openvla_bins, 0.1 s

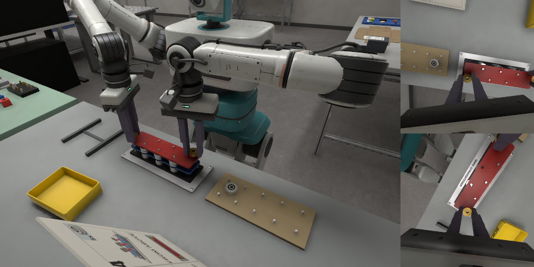R -202 3 700, 5 80 60, -16 60 -78, 26. L -18 46 627, 5 80 60, -96 -13 24, 26. Base. Camera 492, -5 -80 -60

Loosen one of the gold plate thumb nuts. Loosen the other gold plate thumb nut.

128 127 128 126 94 103 0 128 128 128 126 94 103 0 128 128 128
